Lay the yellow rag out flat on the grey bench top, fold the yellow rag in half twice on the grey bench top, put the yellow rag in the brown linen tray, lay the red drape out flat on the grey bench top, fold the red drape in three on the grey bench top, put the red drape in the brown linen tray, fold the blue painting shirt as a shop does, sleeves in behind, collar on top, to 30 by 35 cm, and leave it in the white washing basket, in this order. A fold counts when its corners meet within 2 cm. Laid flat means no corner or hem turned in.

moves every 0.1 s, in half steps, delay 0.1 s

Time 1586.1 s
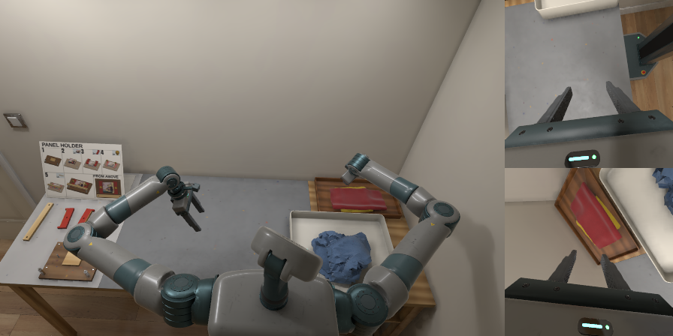C544 R622772515514585551431546444061e659710405 L450776455534594499496500400084e365731400

R574464427480462504500
R562472440485468502500
R547480457489478503500
R527488476493486502500
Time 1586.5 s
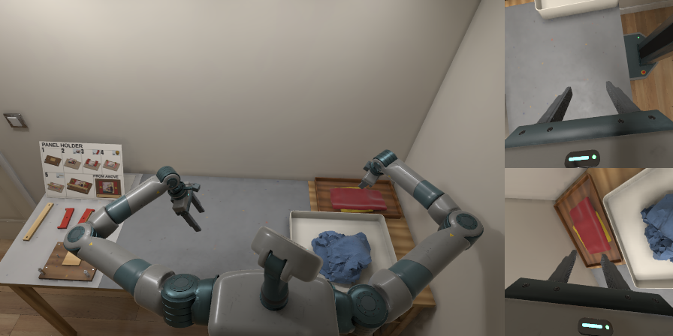C544 R634766504503590544444538427061e666708395 L450776455534594499496500400084e365731400

R514494488
hold
hold
hold
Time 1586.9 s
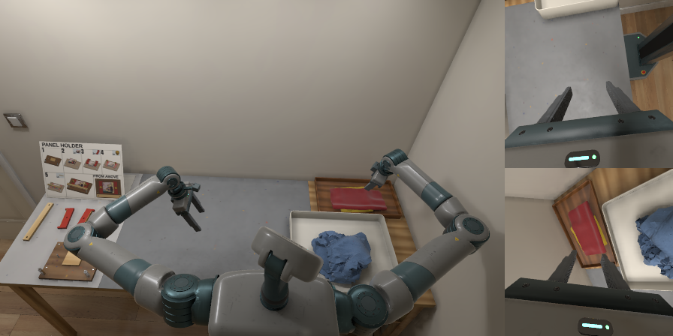C544 R636765502501591542447536423061e667708394 L450776455534594499496500400084e365731400

hold
B497506500
B491517500
B485529499
B480538499
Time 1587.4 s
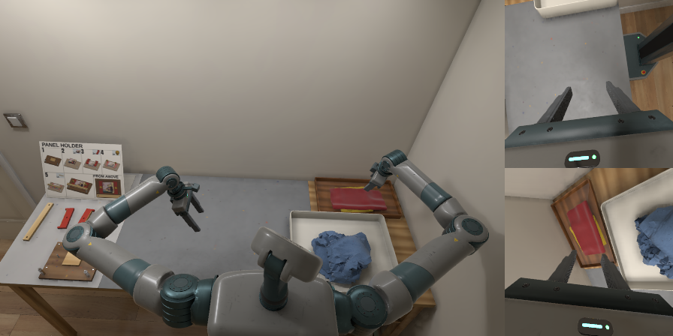C544 R635767501500591542447536423061e664708392 L448776454533594499496500400084e362731399

B475547500
B472553500
B470556499
B470556499
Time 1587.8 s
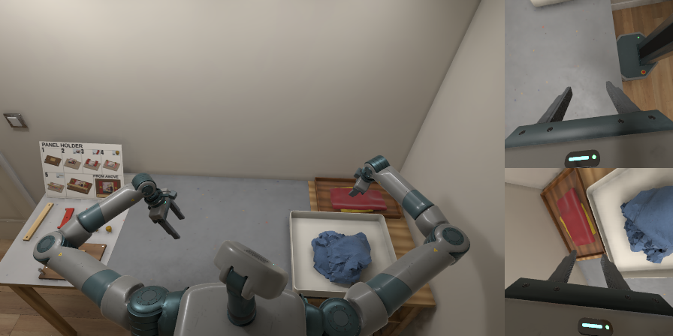C544 R610765489501591542447536424061e638708380 L424776443534594499496500400084e336731387

B472553499
B475548500
B478541500
B483532500
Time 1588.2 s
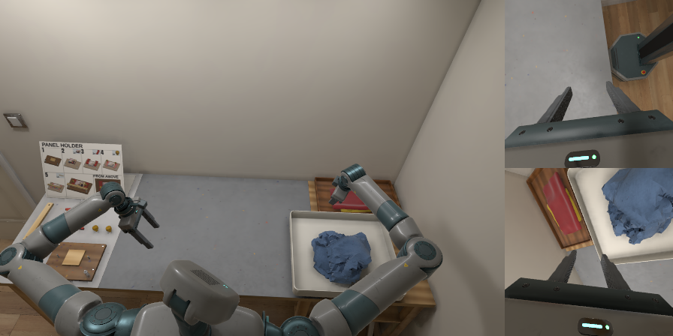C544 R588765479501591542447536424061e616708370 L401776433534594499496500400084e315731377

B489521500
B495509500
hold
hold
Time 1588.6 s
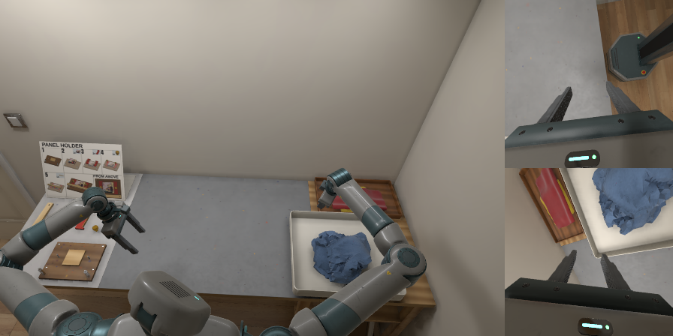C544 R580765475501591542447537424061e610708367 L393776429534594499496500400084e309731375

hold
hold
hold
hold
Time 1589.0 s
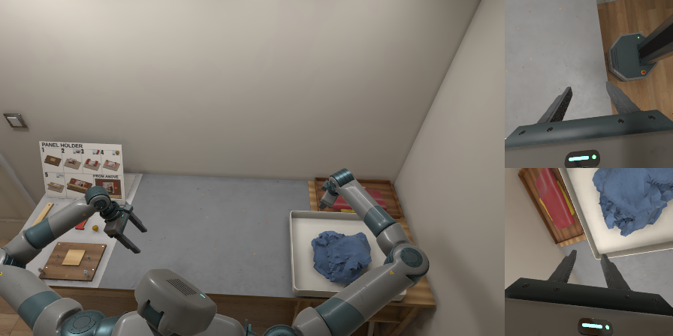C544 R581766475501591542446536424061e611708367 L395776429534594499496500400084e309731375

hold
hold
hold
hold
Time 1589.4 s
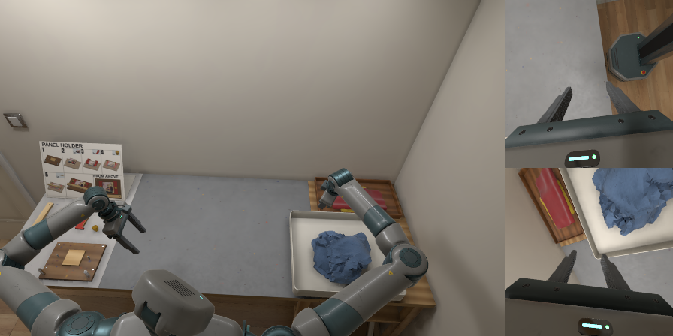C544 R581766475501591542446536424061e611708367 L394776429534594499496500400084e309731375

hold
R512502487497496497511
R527510476494490495500
R552520458490482491500
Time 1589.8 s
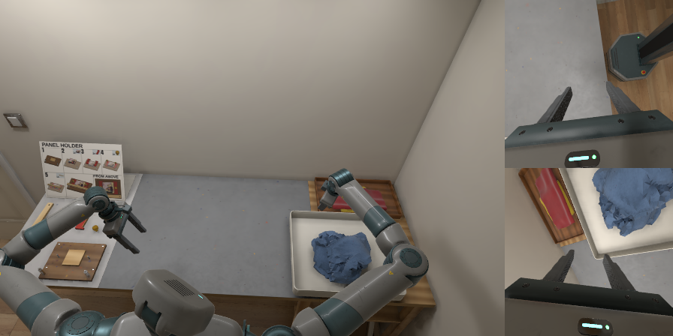C544 R581766475501591542448536423071e611708367 L394776429534594499496500400084e309731375

R569532441487476488500
R579544431482472487500
R579556428481470485500
R573566429480470487500
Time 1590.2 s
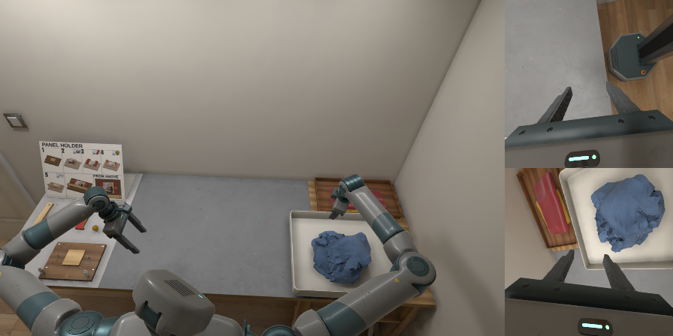C544 R592771466502594535461533414072e614709361 L394776429534594499496500400084e309731375

R570574429480470487500
R565580429480470487500
R558586431480470487500
R549592434480470487500
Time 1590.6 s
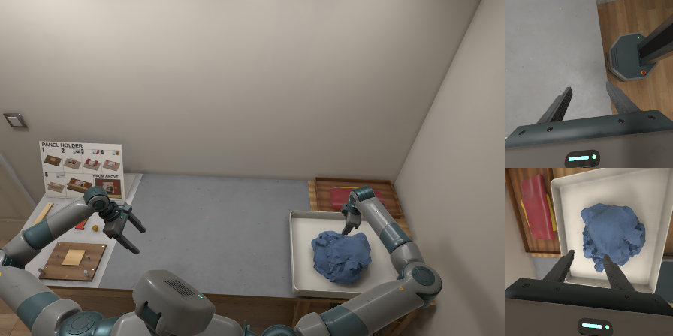C544 R603784455504597524478525406072e617713355 L394776429534594499496500400084e309731375

R541594440481472488500e503520494
R529580453484478491500
R517558467490486493500
R506532481494492497500
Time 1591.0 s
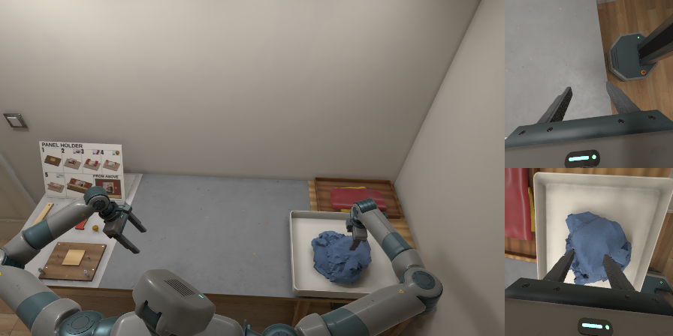C544 R610799445507599515495515401072e618717352 L394776429534594499496500400084e309731375

hold
hold
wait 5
R497498497
hold
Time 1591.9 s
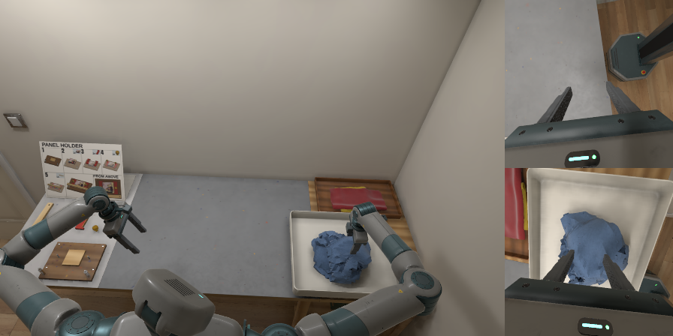C544 R610801444507599514497514401072e618717352 L394776429534594499496500400084e309731375

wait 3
R499500499
R499504499
R497508500
R497510500
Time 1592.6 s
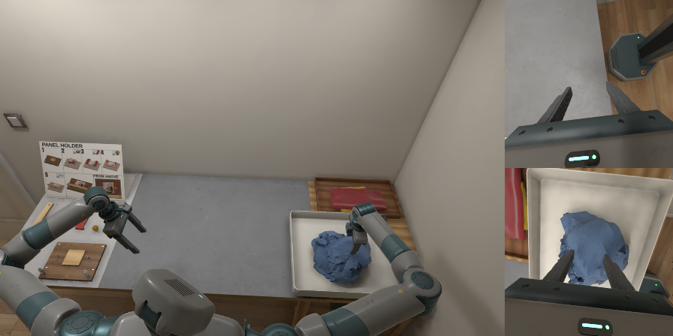C544 R610802444507599514497514401072e618718352 L394776429534594499496500400084e309731375

R497510500
R499512499
R499514499
R500514497
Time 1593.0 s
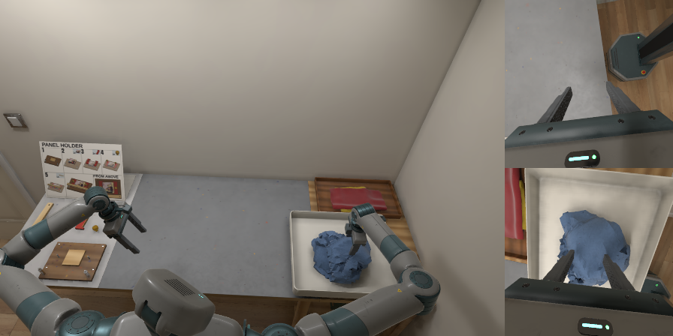C544 R610804445507599514497514401072e618718353 L394776429534594499496500400084e309731375

R499514499
R500514500
R500514500
R500514500
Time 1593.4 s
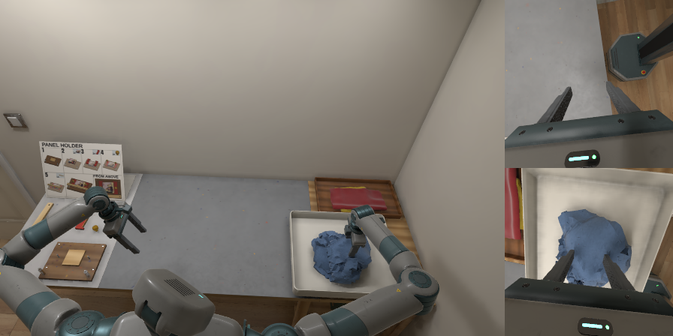C544 R610807445507599514497514401072e618719354 L394776429534594499496500400084e309731375

R500514500
R500512500
R499512499
R499512499
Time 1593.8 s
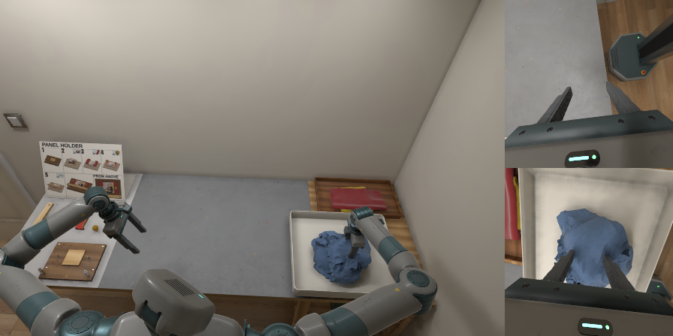C544 R610809445507599514497514401072e617720354 L394776429534594499496500400084e309731375

R500512500
R500512500
R500510500
R500508500
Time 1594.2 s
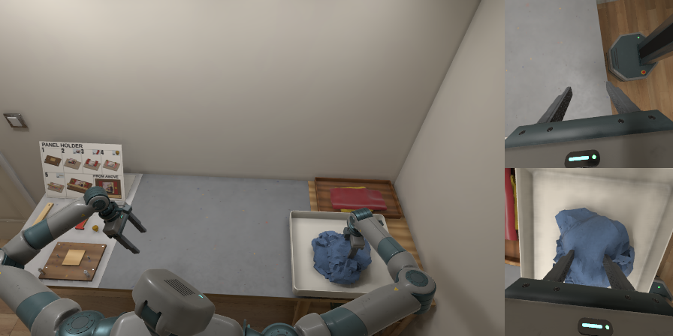C544 R610811445507599514497514401072e617721355 L394776429534594499496500400084e309731375

hold
hold
hold
hold
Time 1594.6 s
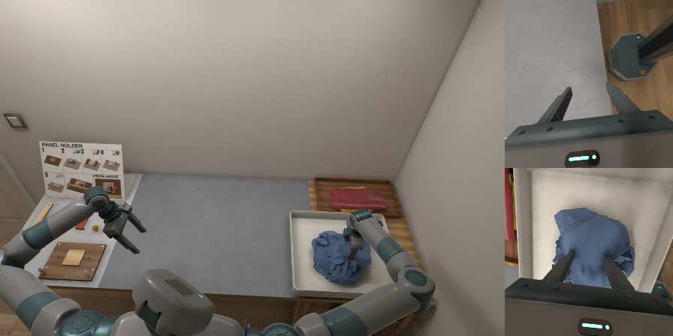C544 R610813446507599514497514401072e617721355 L394776429534594499496500400084e309731375

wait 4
R500510497500500497490e497514506 Le503510506
R500520497
R500520497500500497497
R501510499500500500500
hold
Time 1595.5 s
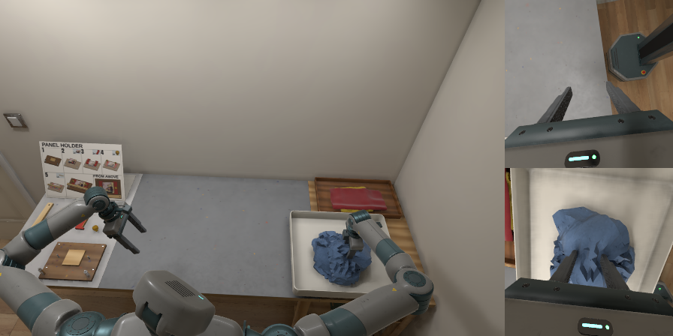C544 R610815445508599513497514401058e617723355 L394776429534594499496500400084e309732375

hold
hold
hold
R499504499500500500490
R497508500501500501490
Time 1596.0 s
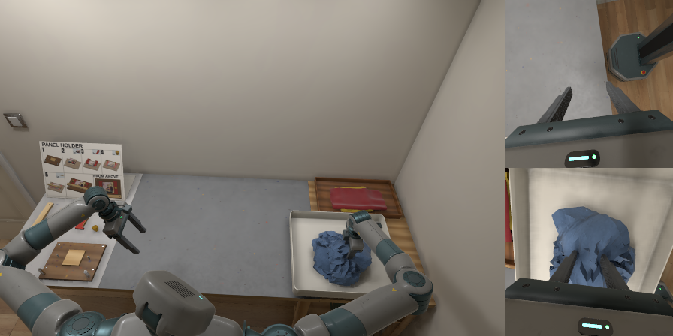C544 R611816445508599513497514401058e617724356 L394776429534594499496500400084e309732375

R497508500501500501490
R497504500501500501496
R499500499
R499498499500498500497
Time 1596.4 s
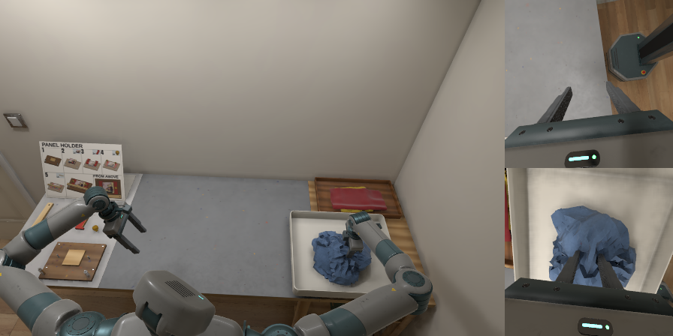C544 R610817446507599514496514401045e616724356 L394776429534594499496500400084e309732375

R499498499500498500490
hold
R500498500500500500509
hold
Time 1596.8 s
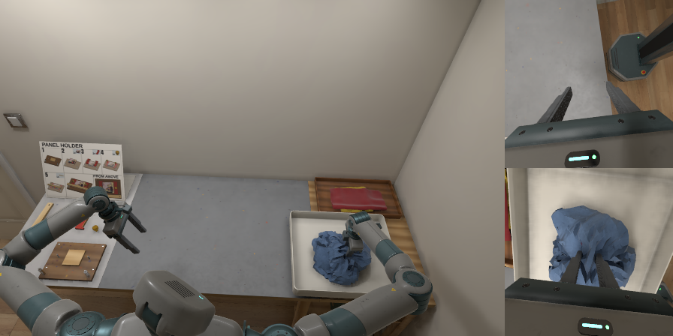C544 R610817446507599514497514401035e616724356 L394776429534594499496500400084e309732375

hold
hold
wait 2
R500500494501502499490
R498502493501502499490
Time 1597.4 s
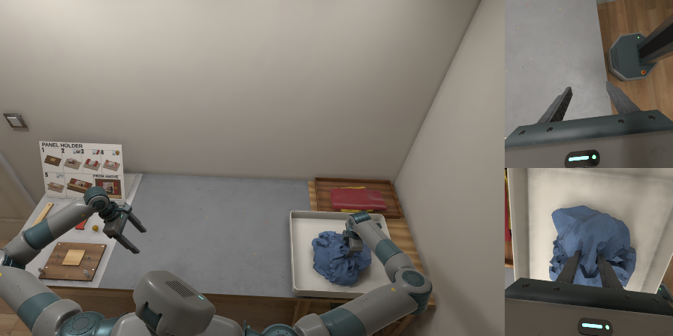C544 R610817446507599513497514401044e616724356 L394776429534594499496500400084e309732375

R498502493501502499490
hold
R500500497500500500497
hold
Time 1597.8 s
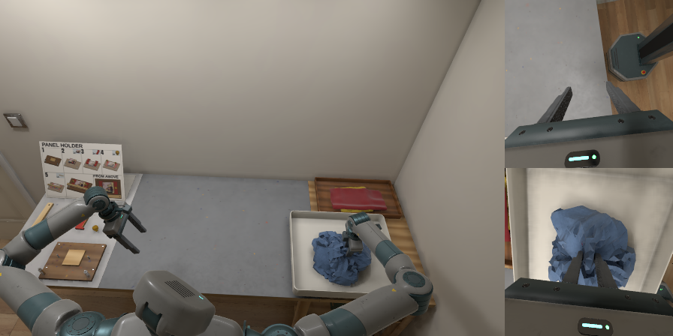C544 R610817445508599514496514401027e617724355 L394776429534594499496500400084e309732375

hold
hold
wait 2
R499496501501500501486
R499494501
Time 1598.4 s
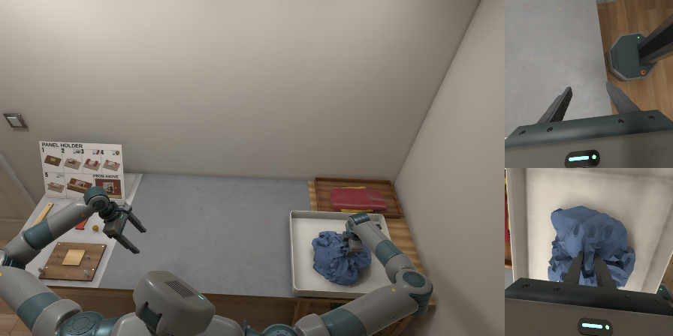C544 R610817445508599514496514401025e617724355 L394776429534594499496500400084e309732375

R500494503
hold
R500496500
hold
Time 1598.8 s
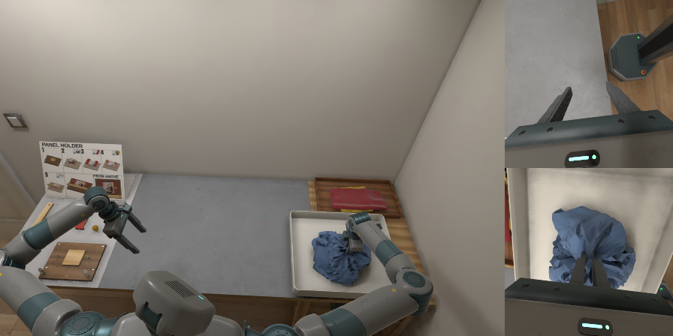C544 R611817446507599514496514401014e617724355 L394776429534594499496500400084e309732375

hold
R499498499500500500493
R499498499500500500493
hold
hold
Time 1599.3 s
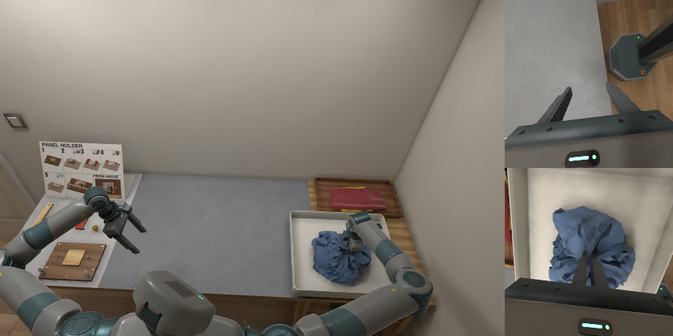C544 R610817446507599514496514401009e617724355 L394776429534594499496500400084e309732375

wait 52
R501494499
R503490497
hold
R501492499
hold
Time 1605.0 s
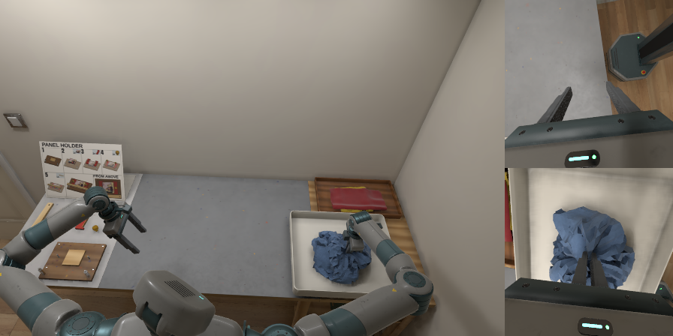C544 R611816445507599514496514401009e617724355 L394776429534594499496500400084e309732375

hold
hold
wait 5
R499482499
R499464499
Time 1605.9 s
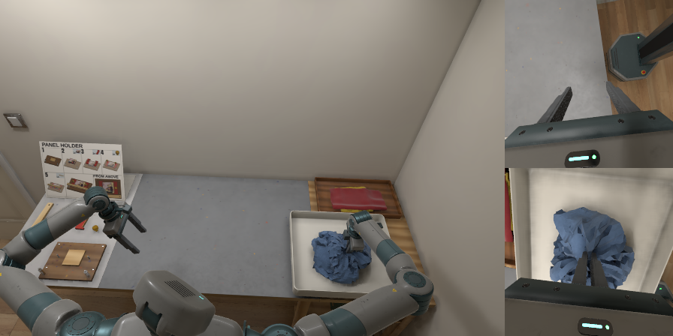C544 R611815446507599514496514401009e617724355 L394776429534594499496500400084e309732375

R497436500501500501500
R497414503504498501500
R496396504506498503500
R493386505506500503500
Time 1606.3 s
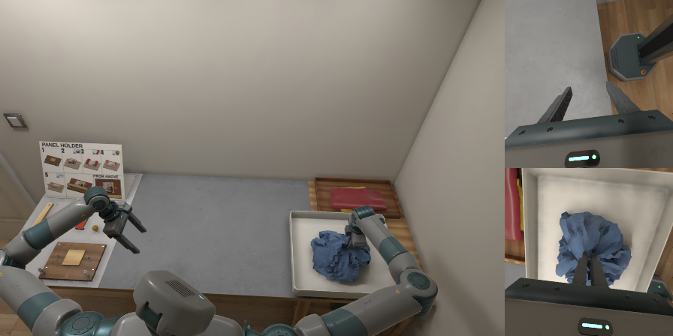C544 R611803446507599516497516401008e618720352 L394776429534594499496500400084e309732375

R492382500507500504500
R491380495509500502500
R491382498510500504500
R489384501510500504500e505468483
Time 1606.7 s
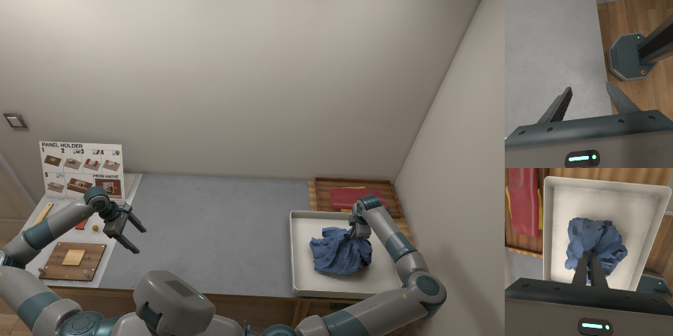C544 R610787446505598519497520402008e619716349 L394776429534594499496500400084e309732375

R489384503512498505500
R486384504514498505500
R484382499516498506500
R483380498516500506500
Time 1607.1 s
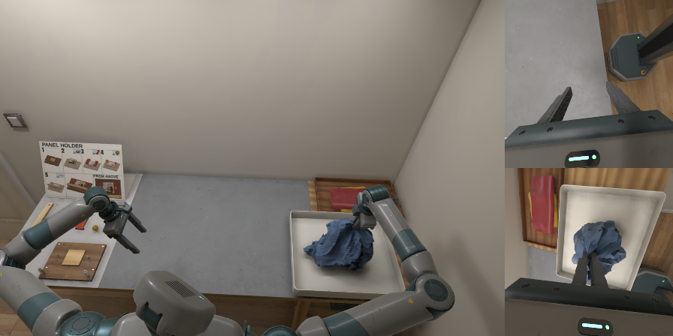C544 R608766447502596528497528404008e621711345 L394776429534594499496500400084e309732375

R481376497519500506500
R479376500520498508500
R477378501523498507500e503476481
R477384501523498507500
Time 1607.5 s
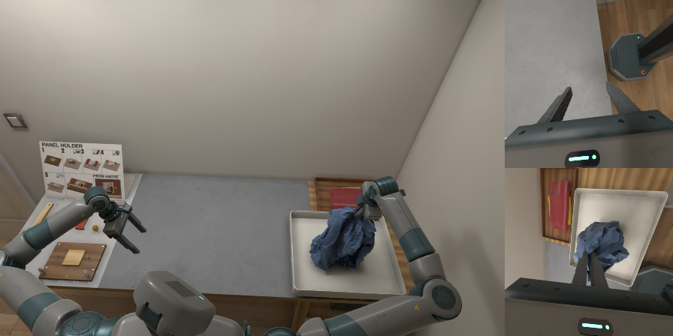C544 R605747447498593538496538407008e622707341 L394776429534594499496500400084e309732375

R483404501519500506500
R489430501514500505500
R492458500
hold
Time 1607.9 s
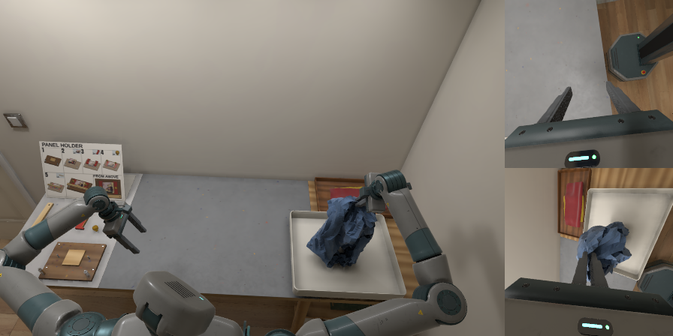C544 R603734448496589546495546411008e622705339 L394776429534594499496500400084e309732375

hold
hold
hold
hold
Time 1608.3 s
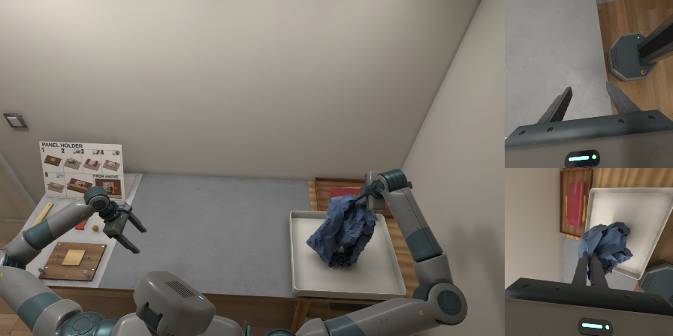C544 R602734448496589546495546411008e622705339 L394776429534594499496500400084e309732375

hold
hold
hold
hold
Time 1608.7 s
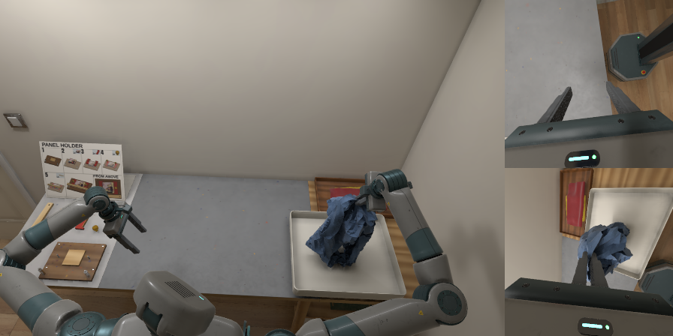C544 R602734448496588546495546411008e622705339 L394776429534594499496500400084e309732375

hold
hold
hold
hold
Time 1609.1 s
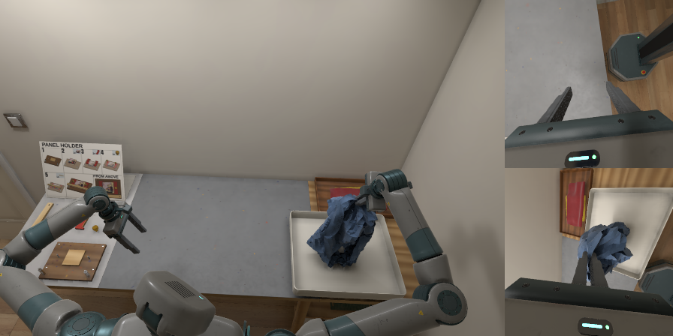C544 R602734448496588546495546411008e622705339 L394776429534594499496500400084e309732375

hold
hold
hold
hold
